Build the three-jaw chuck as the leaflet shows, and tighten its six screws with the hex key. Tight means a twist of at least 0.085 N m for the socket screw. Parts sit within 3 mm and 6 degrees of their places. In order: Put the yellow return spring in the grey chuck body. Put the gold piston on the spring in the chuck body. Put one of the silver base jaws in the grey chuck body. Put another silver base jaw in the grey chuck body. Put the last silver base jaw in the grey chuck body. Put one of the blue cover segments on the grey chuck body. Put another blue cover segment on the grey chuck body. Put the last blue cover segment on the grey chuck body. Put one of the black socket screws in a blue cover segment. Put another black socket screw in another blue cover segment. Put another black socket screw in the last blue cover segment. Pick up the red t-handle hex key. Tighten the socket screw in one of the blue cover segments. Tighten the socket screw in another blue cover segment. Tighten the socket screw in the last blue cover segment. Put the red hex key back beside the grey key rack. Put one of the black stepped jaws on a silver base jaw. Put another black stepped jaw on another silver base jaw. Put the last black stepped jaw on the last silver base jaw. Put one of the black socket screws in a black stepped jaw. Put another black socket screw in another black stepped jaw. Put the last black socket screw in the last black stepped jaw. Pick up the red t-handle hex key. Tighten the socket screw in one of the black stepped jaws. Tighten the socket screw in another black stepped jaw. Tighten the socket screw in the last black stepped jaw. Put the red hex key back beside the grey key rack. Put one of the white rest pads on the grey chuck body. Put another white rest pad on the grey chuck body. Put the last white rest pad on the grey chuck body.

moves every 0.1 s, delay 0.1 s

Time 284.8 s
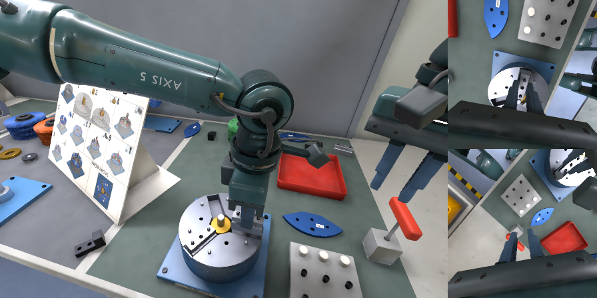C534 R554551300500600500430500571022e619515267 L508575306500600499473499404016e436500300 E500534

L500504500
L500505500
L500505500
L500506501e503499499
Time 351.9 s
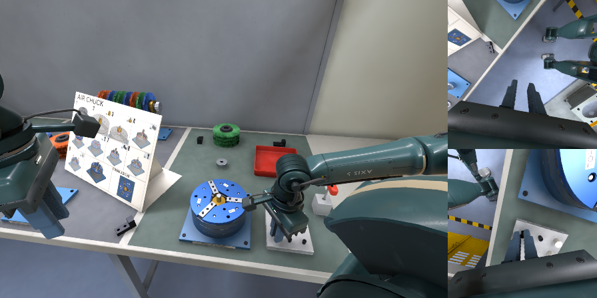C534 R531619326500600499462501593009e601541313 L436565297500600500537500407022e393500235 E463534

R490464503500500499500
R476464509
R461467514
R452472518e456495544 Le500500500
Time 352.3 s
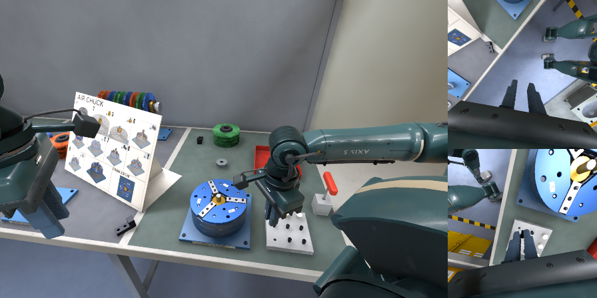C534 R522602330501600500462501593009e595541320 L436565297500600500537500407022e393500235 E463534

R449479519
R452488519501500500500
R457499516
R471509511
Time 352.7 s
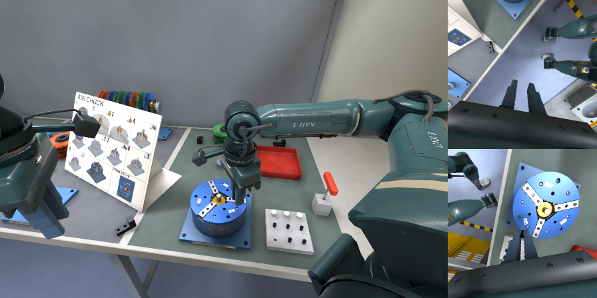C534 R504597337502600500462501593009e580538332 L436565297500600500537500407022e393500235 E463534

R485514505
R495511502
hold
hold
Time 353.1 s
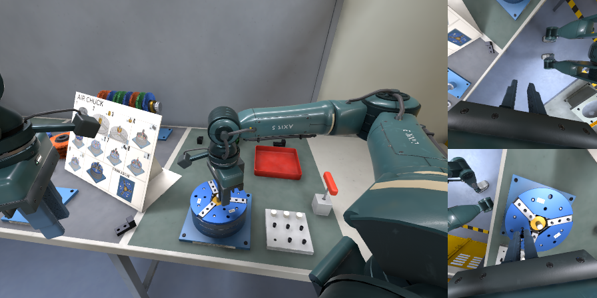C534 R498601339501600500462500593009e572540337 L436565297500600500537500407022e393500235 E463534

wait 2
R500502500
R500504500499500501500
R500505500499499502500
R501504500
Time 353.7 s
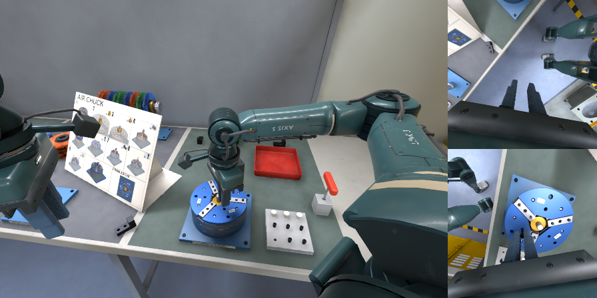C534 R498602339501600500462501593009e572540337 L436565297500600500537500407022e393500235 E463534

R500504499499500501500
R500505499
R500506500
R500505501
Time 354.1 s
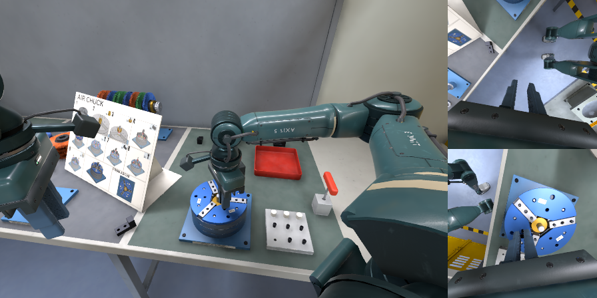C534 R498604339499600498462501592009e573541336 L436565297500600500537500407022e393500235 E463534

R500505500
R500505500
R500505500
R500505500
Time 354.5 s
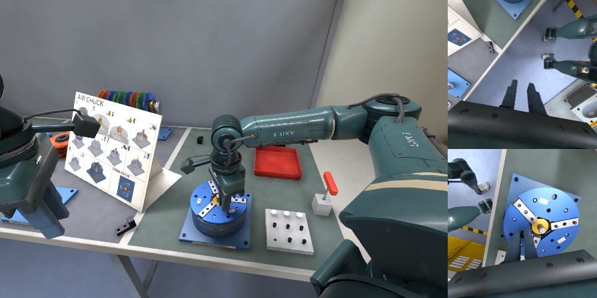C534 R498606339499600498462501592009e573541336 L436565297500600500537500407022e393500235 E463534

R500505500
R500504500
hold
hold
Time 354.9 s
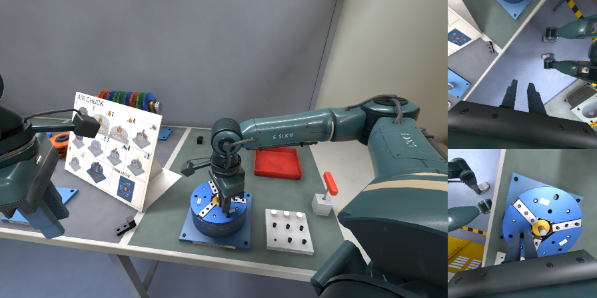C534 R498607339499600498462501592009e573542337 L436565297500600500537500407022e393500235 E463534

R500500500
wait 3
R500500500500500500511
hold
hold
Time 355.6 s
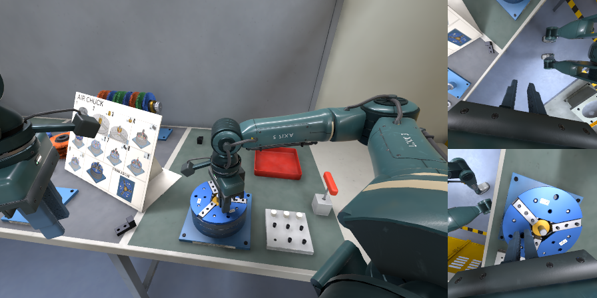C534 R498607339499600498462501592018e573542336 L436565297500600500537500407022e393500235 E463534

hold
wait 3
R500496501
R501491500
R510486497
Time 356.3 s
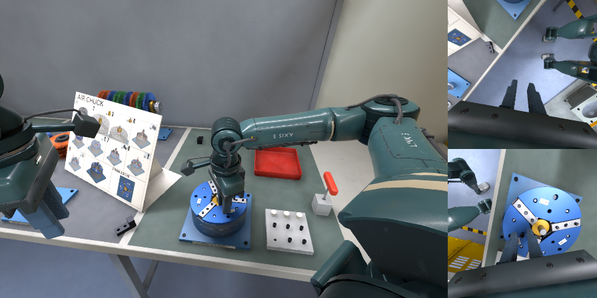C534 R498606339499600498462501592020e573542336 L436565297500600500537500407022e393500235 E463534

R523484493
R540490489501500500500
R553501485501500499500
R558512482
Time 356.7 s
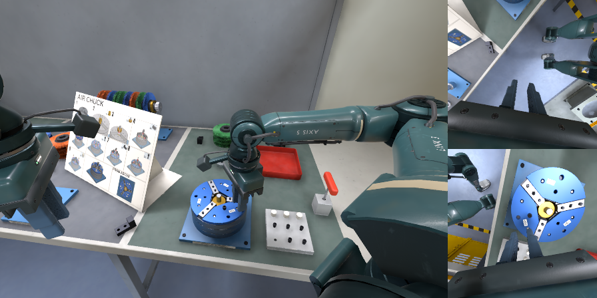C534 R510601336499600499462500592020e583540331 L436565297500600500537500407022e393500235 E463534

R558518482500500499500
R552522484
R545525487500500499500
R534523490
